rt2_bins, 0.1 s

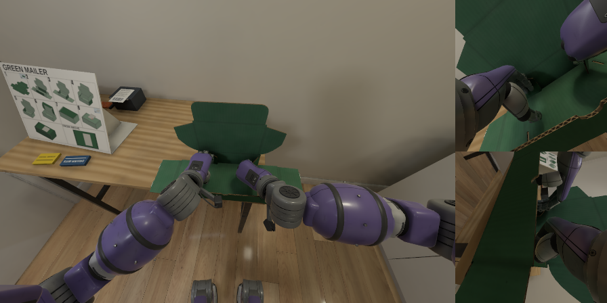R 440 -84 840, 67 -27 -70, 47 88 11, 0, tips 11 46 121, 16 57 127, 7 45 63, -10 43 56. L 442 69 836, 33 -4 -94, -94 11 -33, 54, tips 15 -13 125, 21 -81 125, 4 -82 126, -12 -81 122. Base. Head 0 52. Camera 160 0 1306, 62 0 -79, 0 -100 0

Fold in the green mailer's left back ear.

0 128 128 128 128 128 128 255 128 128 128 128 128 128 128 128 128 128 128 128 126 132 127 129 130 118 110 128 128 128 128 128 128 128 128 128 128 128 128 128 128 128 128 128
